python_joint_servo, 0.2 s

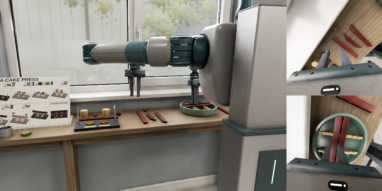R joints 75 20 -80 88 -98 98 -32, 602 -61 62, -13 -2 -99, -98 -16 13, 24. L joints 88 60 -89 107 88 -89 9, 571 371 136, 0 0 -100, -61 -79 0, 39. Torso joints 655. Base. Camera -671 491 401, 97 -14 -21, -14 -99 0
right.servo_j([1.302, 0.344, -1.400, 1.542, -1.715, 1.707, -0.553])
right.gripper.move(0.024)
left.servo_j([1.534, 1.046, -1.555, 1.870, 1.543, -1.560, 0.166])
left.gripper.move(0.039)
torso.move(0.655)
base.move(0.000, 0.000, 0.000)

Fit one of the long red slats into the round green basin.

right.servo_j([1.302, 0.345, -1.400, 1.545, -1.719, 1.705, -0.552])
right.gripper.move(0.000)
left.servo_j([1.532, 1.049, -1.555, 1.879, 1.542, -1.558, 0.198])
